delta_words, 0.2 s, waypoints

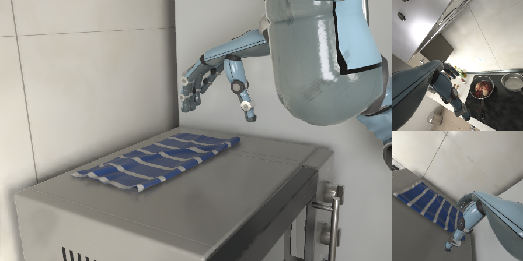R 33 152 686, 1 100 4, -78 -1 62, 108, tips 16 22 126, 25 155 127, 7 155 128, -11 156 123, -28 156 103. L -43 4 55, 0 100 0, 97 0 22, 108, tips 16 -23 126, 25 -155 127, 7 -155 127, -11 -156 122, -28 -156 103. Camera 1523, -1 27 96, 100 2 0

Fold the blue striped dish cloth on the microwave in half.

R right 6 up 6 near 47 tipnear 2 ccw 3t500501499i500500500m500500500r500500500l500500500 L away 1 tipaway 0
